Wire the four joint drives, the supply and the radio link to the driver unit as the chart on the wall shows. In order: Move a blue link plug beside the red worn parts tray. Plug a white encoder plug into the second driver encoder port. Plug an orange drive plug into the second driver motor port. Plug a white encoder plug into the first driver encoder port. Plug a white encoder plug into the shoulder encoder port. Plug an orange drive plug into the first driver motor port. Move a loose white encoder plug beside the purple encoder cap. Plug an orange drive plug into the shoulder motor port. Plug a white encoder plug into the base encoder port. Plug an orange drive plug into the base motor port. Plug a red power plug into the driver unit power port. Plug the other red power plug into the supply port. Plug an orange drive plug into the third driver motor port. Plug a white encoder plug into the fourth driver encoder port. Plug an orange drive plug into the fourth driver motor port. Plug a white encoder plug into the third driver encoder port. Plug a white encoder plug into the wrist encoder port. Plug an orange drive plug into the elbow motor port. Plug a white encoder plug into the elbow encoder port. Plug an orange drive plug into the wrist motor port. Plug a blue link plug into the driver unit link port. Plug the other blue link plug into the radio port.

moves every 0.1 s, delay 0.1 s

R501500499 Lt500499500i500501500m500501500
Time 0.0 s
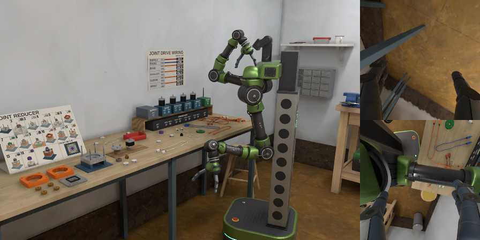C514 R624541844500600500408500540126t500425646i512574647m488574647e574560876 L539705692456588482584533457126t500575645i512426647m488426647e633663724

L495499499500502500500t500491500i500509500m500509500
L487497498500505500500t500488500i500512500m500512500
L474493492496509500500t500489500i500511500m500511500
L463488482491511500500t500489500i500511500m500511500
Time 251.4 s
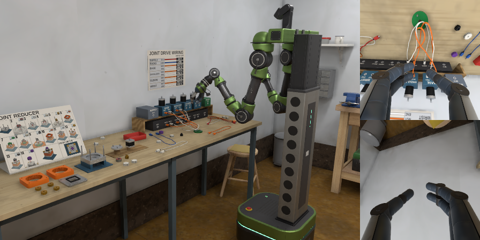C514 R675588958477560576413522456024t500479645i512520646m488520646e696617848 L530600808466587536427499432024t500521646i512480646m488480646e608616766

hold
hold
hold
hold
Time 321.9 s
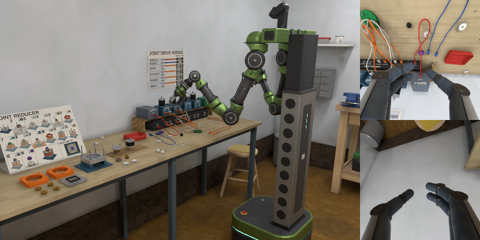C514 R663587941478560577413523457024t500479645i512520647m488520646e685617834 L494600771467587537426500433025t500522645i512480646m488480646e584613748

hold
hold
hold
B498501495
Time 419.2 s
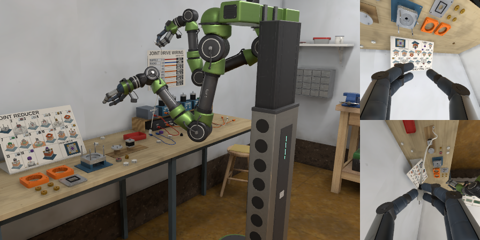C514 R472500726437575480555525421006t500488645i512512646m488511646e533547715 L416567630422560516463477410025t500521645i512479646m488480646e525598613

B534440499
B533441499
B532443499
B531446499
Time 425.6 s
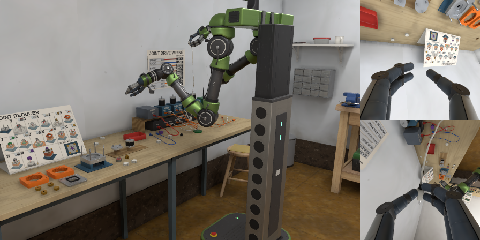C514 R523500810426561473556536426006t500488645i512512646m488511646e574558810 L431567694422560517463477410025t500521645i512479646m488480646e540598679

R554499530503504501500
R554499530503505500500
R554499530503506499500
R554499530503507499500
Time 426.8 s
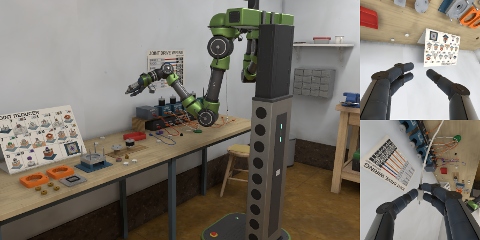C514 R581500845424564507529544415006t500488645i512512646m488511646e627557833 L431567695422560517463477410025t500521645i512479646m488480646e540598679

R551499530503520498500
R550499530503521498500
R548499530503521497500
R544499528503521497500
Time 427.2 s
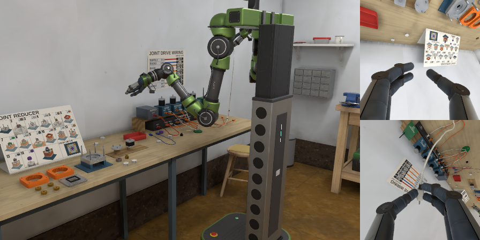C514 R600500857430565528508547412006t500488645i512512646m488511646e641558832 L432567695422560517463477410025t500521645i512479646m488480646e540598679

R538499524503521497500 L500500499
R531500521504521498500
R527503519503521498500
R525508518501521498500
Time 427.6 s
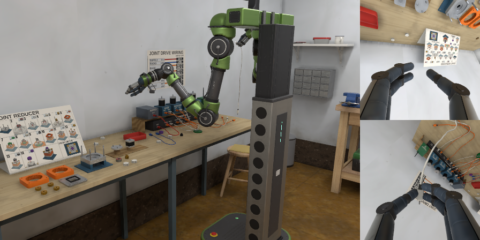C514 R614500867441566547487550414006t500488645i512512646m488511646e646558831 L432567695422560517463477410025t500521645i512479646m488480646e540598679

R524516518498521498500
R523526518495521499500
R519536516491520499500
R512545511489519499500
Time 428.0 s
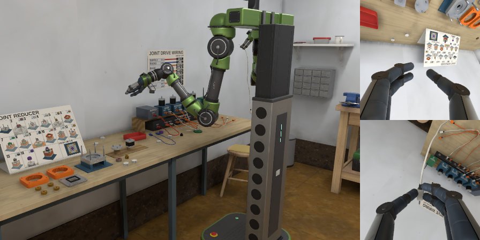C514 R623507875456569558466547419006t500488645i512512646m488511646e643562828 L431567695422560517463477410025t500521645i512479646m488480646e540598679

R501551502488518498500
R490553493488517497500
R482552485489515497500
R478550481490514497500
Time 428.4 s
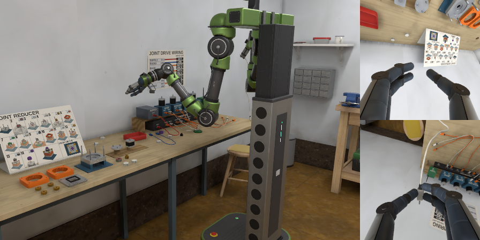C514 R623526876470578555449536422006t500488645i512512646m488511646e633573820 L432567695422560517463477410025t500521645i512479646m488480646e540598679

R475548479490512497500
R474547479489511497500
R473547479488509497500
R472548480489508497500
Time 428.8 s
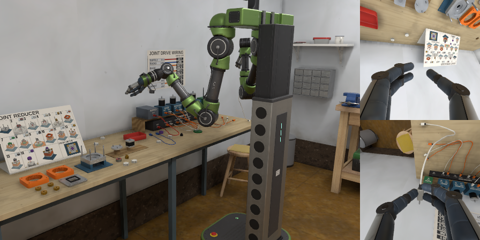C514 R614544869481585549438528427006t500488645i512512646m488511646e621583806 L431567695422560517463477410025t500521645i512479646m488480646e540598679

R470548481490506497500
R468547481490504497500
R467546482491503497500
R467546483491502497500
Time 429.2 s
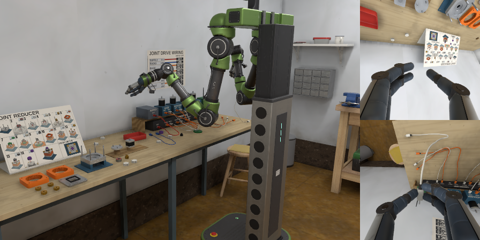C514 R603562862487591538434521428006t500488645i512512646m488511646e615590792 L431567695422560517463477410025t500521645i512479646m488480646e540598679

R466547485491501497500
R465547487492500497500
R464546489492499497500
R464545491493499497500
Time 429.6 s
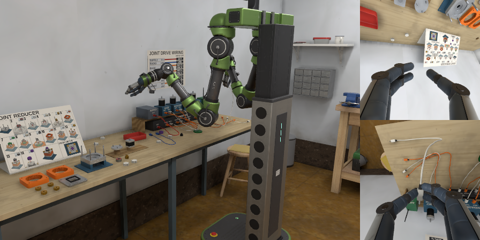C514 R590579857492595529433516427006t500488645i512512646m488511646e614594781 L431567695422560517463477410025t500521645i512479646m488480646e540598679

R464545494493499497500
R464545496493499498500
R464545499494499498500
R464544501494499498500
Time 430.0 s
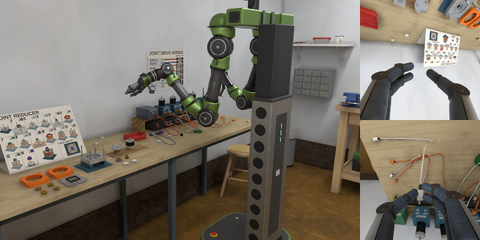C514 R577596855495598520435512425006t500488645i512512646m488511646e612595776 L431567695422560517463477410025t500521645i512479646m488480646e540598679

R463544504495499499500
R463543507495499499500
R462542510495499499500
R462542512495499500500
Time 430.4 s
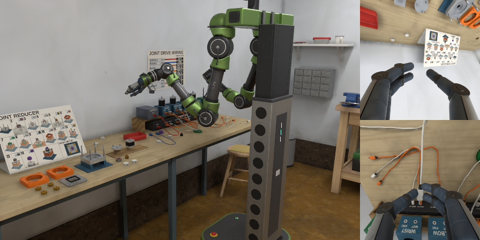C514 R563613856498599513436509424006t500488645i512512646m488511647e608594778 L431567695422560517463477410025t500521645i512479646m488480646e540598679

R462541514495499500500
R462541516495500500500
R464542517495501500500
R468543517494501500500
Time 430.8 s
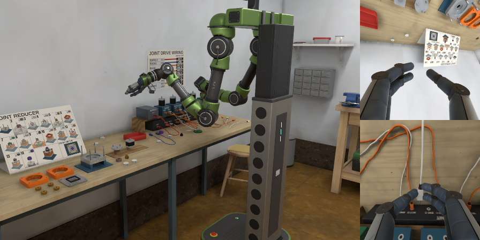C514 R551626861499600507436505423006t500488645i512512646m488511647e600590784 L431567695422560517463477410025t500521645i512479646m488480646e540598679

R475540514496501500500
R481534511497501500500
R488525507
R493516505500500501500
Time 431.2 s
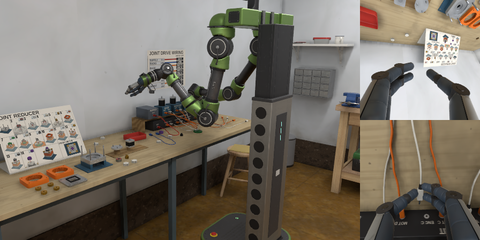C514 R540643867500600500435500424006t500488645i512512646m488511647e591583792 L431567695422560517463477410025t500521645i512479646m488480646e540598679

R497508502
R499502501
hold
hold
hold
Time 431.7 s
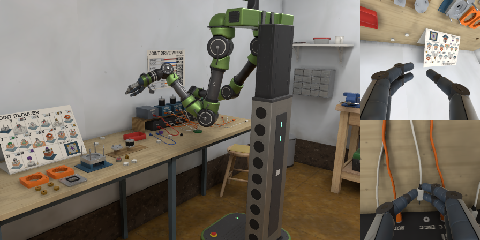C514 R538646868500600500435500424006t500488645i512512646m488511647e589580794 L431567694422560517463477410025t500521645i512479646m488480646e540598679

hold
hold
R500499499
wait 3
R496499501501499501500
R490499503501497502500
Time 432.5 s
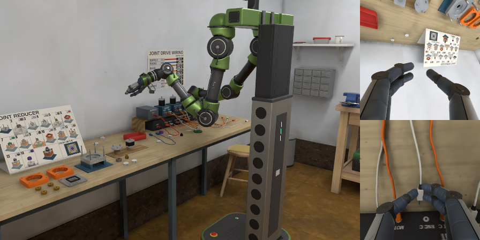C514 R538646868499600500435500424006t500488645i512512646m488511647e589580794 L431567694422560517463477410025t500521645i512479646m488480646e540598679

R483499506502494502500
R479499509502492503500
R480499511502493503500
R484499511502494503500
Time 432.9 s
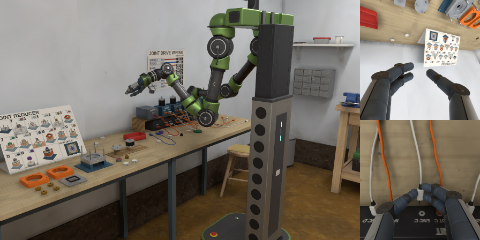C514 R533646870497600502440500420006t500488645i512512646m488511647e586578796 L431567694422560517463477410025t500521645i512479646m488480646e540598679

R490498508
R494498505
R497499503501499502500
R497499503502500503500
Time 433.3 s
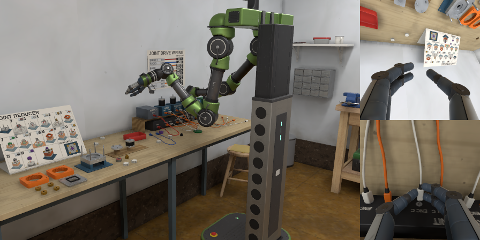C514 R528646873495600504444500417006t500488645i512512646m488511647e583575798 L431567695422560517463477410025t500521645i512479646m488480646e540598679

hold
hold
hold
R498498502502500503500
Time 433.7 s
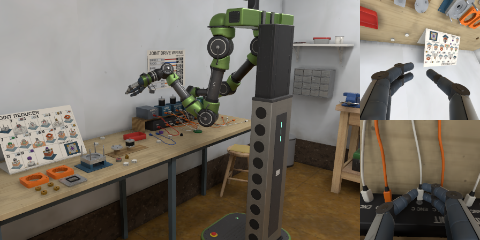C514 R527646874492600505444500417006t500488645i512512646m488511647e584575798 L431567694422560517463477410025t500521645i512479646m488480646e540598679

R497498503503500505500t500515494i500489496m500487495
R497497503504500506500t500515493
R496497503505500507500
R495497504504500506500
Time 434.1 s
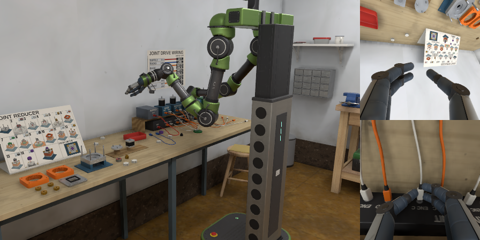C514 R527646875489599507444500417006t500489645i512512646m488512647e585577797 L431567695422560517463477410025t500521645i512479646m488480646e540598679

R494497505503499505500
R493496507
R492496507
R492495507
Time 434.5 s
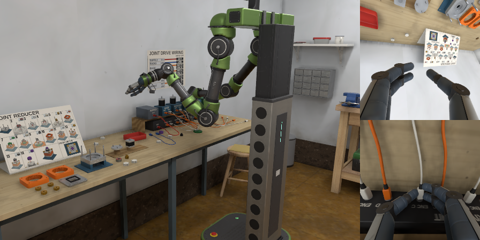C514 R526646875484598510445500417006t500489644i512512646m488512647e587578796 L432567694422560517463477410025t500521645i512479646m488480646e540598679

hold
R495496504
R495498504
R497498502
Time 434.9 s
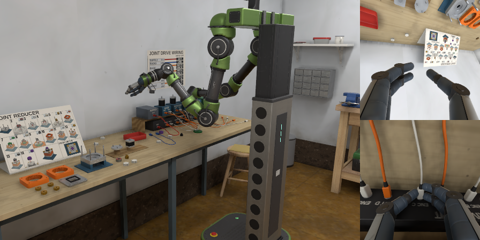C514 R525646876484598510445500417006t500489644i512512646m488512647e586578797 L432567694422560517463477410025t500521645i512479646m488480646e540598679

R499498500
R500499499
R501500499
hold
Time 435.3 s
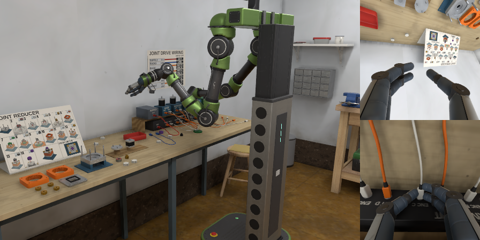C514 R525646876483598511445500417006t500489644i512512646m488512647e587578796 L431567695422560517463477410025t500521645i512479646m488480646e540598679

R500500499
R500500499
hold
hold
Rt500512495i500490496m500488495
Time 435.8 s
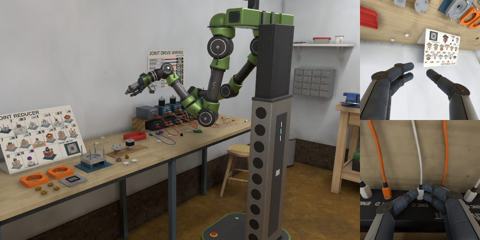C514 R526646876483598511445500417006t500489644i512512646m488512647e587579795 L431567695422560517463477410025t500521645i512479646m488480646e540598679

Rt500503498i500497498m500496497
Rt500494501i500505500m500505499
Rt500491501i500508501m500508499
Rt500490501i500508501m500509500
Rt500493501m500505501
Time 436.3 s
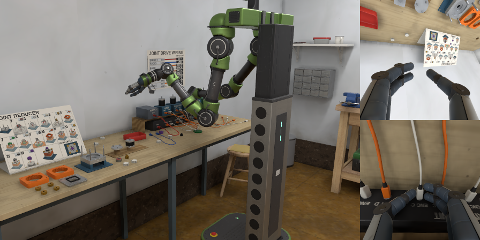C514 R525646876483598511445500416017t500482645i512517646m488517646e587579795 L431567694422560517463477410025t500521645i512479646m488480646e540598679

Rt500498500i500502500m500502500
hold
R503494497
R507484494
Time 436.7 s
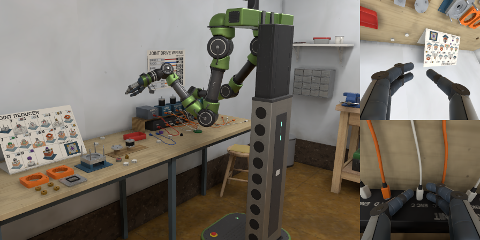C514 R525646876483598511445500416025t500478645i512520647m488520646e587579795 L431567694422560517463477410025t500521645i512479646m488480646e540598679

R513471489501500501500
R520460483503501504500
R525454477504501506500
R529452473505500508500
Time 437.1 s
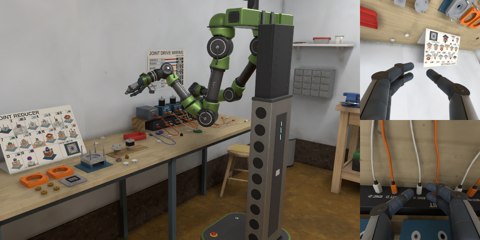C514 R530635871480597514444500417025t500478645i512520646m488520646e593584790 L431567695422560517463477410025t500521645i512479646m488480646e540598679

R532453471505500508500
R534456470505500508500
R536459468505500508500
R537462466505500508500
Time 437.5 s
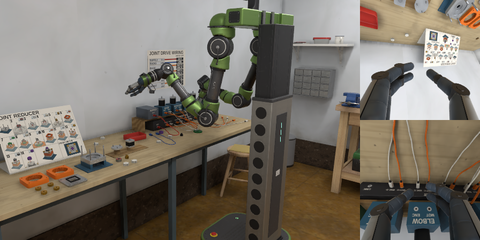C514 R541619861470593520444500417025t500478645i512520647m488520646e605593779 L431567694422560517463477410025t500521645i512479646m488480646e540598679

R538464465505500508500
R539466464505500508500
R536470467504500507500
R530476473
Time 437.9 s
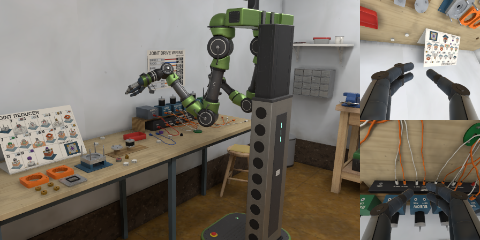C514 R554605849461588527444500417025t500478645i512520647m488520646e618597766 L431567694422560517463477410025t500521645i512479646m488480646e540598679

R521484482501500502500
R511492491
hold
R501500499
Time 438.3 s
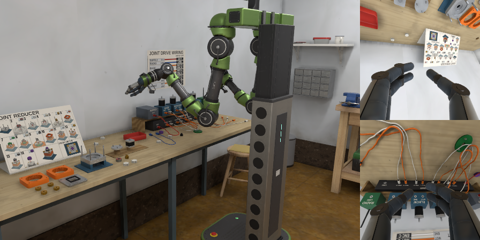C514 R561600843458586528444500417025t500478645i512520646m488520646e625599760 L431567694422560517463477410025t500521645i512479646m488480646e540598679

R501500499
hold
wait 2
B500496500
B500489500
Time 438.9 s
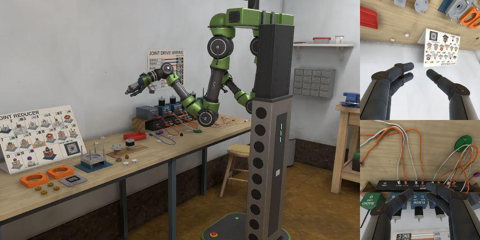C514 R561600842458587528444500417025t500478645i512520646m488520646e625599760 L431567694422560517463477410025t500521645i512479646m488480646e540598679

B500481500
B500473499
B500466499
B500459499
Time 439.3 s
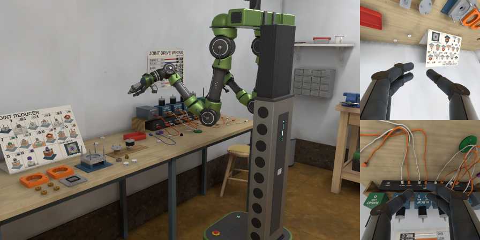C514 R566600848459587528444500417025t500478645i512520646m488520646e630599765 L436568700422560517463477410025t500521645i512479646m488480646e545598685

B501453499
B501448499
B500443499
B500438499
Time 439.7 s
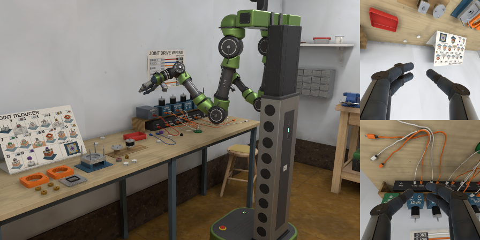C514 R580600863459587528444500417025t500478645i512520646m488520646e644599780 L450567715422560517462477410025t500521645i512479646m488480646e558598700

B500435499
B501433499
B501431498
B500430498
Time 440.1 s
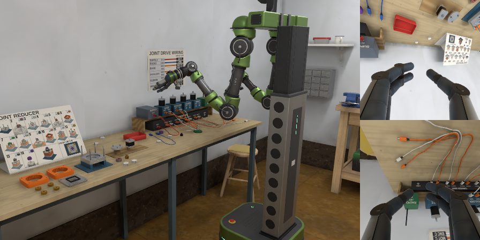C514 R600600884459587528444500417025t500478645i512520647m488520646e663599800 L469567737422560517462477410025t500521645i512479646m488480646e578598721

B500430499
B501431499
B501433499
B500436499
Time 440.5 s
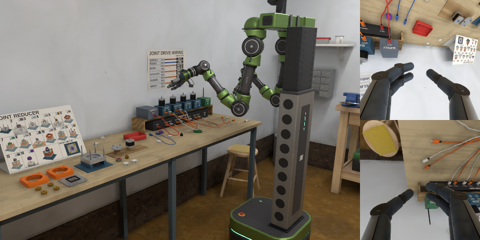C514 R619600904459587528443500418025t500478645i512520647m488520646e684599823 L487567757422560518462477411025t500521645i512479646m488480646e598598744

B500440499
B500445498
B500450499
B500455499
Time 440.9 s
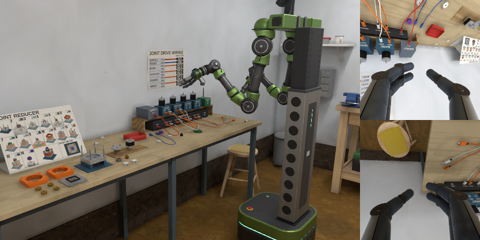C514 R641600926459587528443500418025t500478645i512520646m488520646e703599842 L509567780422560518461476411025t500521645i512479646m488480646e617598763

B500461499
B500468499
B500476500
B501484500
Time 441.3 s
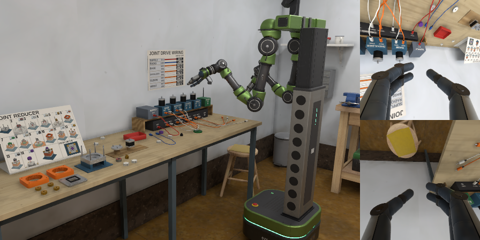C514 R652600938459587528443500418025t500478645i512520647m488520646e715599854 L520567792422560518461476411025t500521645i512479646m488480646e629598776

B501492500
hold
hold
hold
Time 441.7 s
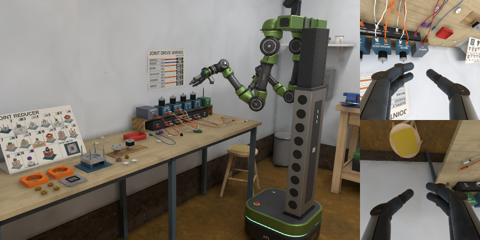C514 R656600942459587528443500418025t500478645i512520646m488520646e718599858 L523567797422560518461477411025t500521645i512479646m488480646e632598779

hold
hold
hold
hold
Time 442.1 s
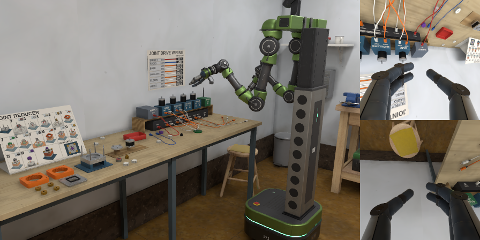C514 R655600942459587529443500418025t500478645i512520647m488520646e718599858 L523567796422560518461477411025t500521645i512479646m488480646e631598779

hold
hold
R508494505 L510505506
R516487511501501500500 L520510513499501500500
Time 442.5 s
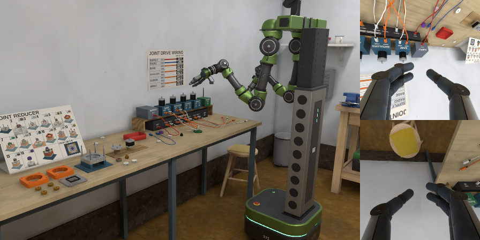C514 R655600942459587529443500418025t500478645i512520647m488520646e718599858 L523567796422560518461477411025t500521645i512479646m488480646e631598779

R525479519504505501500 L531517521496507498500
R532474524509509502500 L537520525493513497500
R535471527512512502500 L540523528491518496500
R536470527514514502500 L541523528490520496500
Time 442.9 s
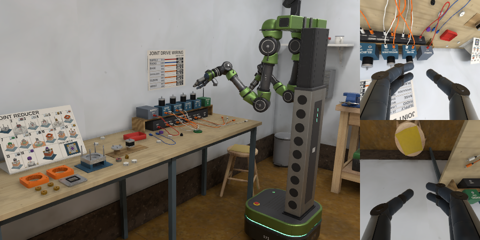C514 R663594948460585535439503421025t500478645i512520646m488520646e717598859 L532573803425562521455474415025t500521645i512479646m488480646e641599776

R536470527514515502500 L540523528490520495500
R536470528515515502500 L540523529490520495500
R537470528515515502500 L540523529490520495500
R536469528515515502500 L541523530490520495500
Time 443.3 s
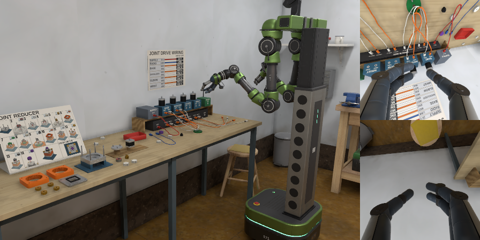C514 R676583959465576555426514435025t500479645i512520646m488520646e718598860 L547581814434569530434467433025t500521645i512479646m488480646e653598769

R536470527514514502500 L541521529490520495500
R534472526513513502500 L542521529490520495500
R530476522510510502500 L542520529491520495500
R523481518506507501500 L541520530491520495500
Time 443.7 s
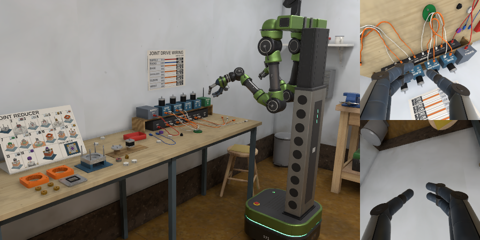C514 R689572969475564573415521452025t500479645i512520646m488520646e717598863 L562590825447577535418463456025t500521645i512479646m488480646e659597760

R514488510 L541519531490520495500
L541519531490520495500
R502498500 L542519530490520495500
R501499499501500500500 L542520530490520494500
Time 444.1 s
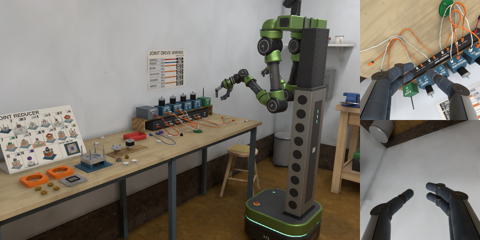C514 R695567974479560577412523458025t500479645i512520646m488520646e716598867 L578597836460584536408464482025t500521645i512479646m488480646e657596755

L542519530490520494500
L542519531490519495500
L542519531490519495500
L542520531490520495500
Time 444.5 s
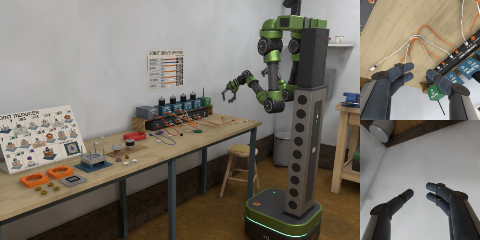C514 R696567974479559578412523458025t500479645i512520646m488520646e717598866 L593605847474591532405469510025t500521645i512479646m488480646e653597755

L541520531490520494500
L541521530490520494500
L540523530491520494500
L540525529491520495500
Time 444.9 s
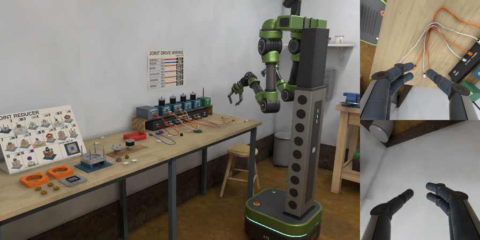C514 R696567974479559578412523458025t500479645i512520646m488520646e717598866 L609612859486596524409478536025t500521645i512479646m488480646e648598761

L538527529490520495500
L537529528490519495500
L536531527490519495500
L534532526491518495500
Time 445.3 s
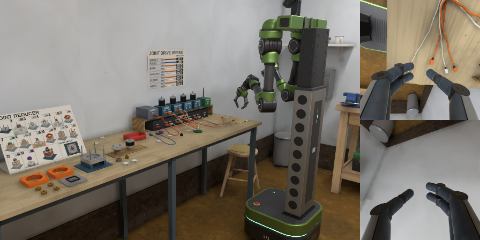C514 R696567974479559578412523458025t500479645i512520646m488520646e717598866 L623622869497599514420489560025t500521645i512479646m488480646e646599770

L530529521493514496500
L523524516496509497500
L515514509
L506506503
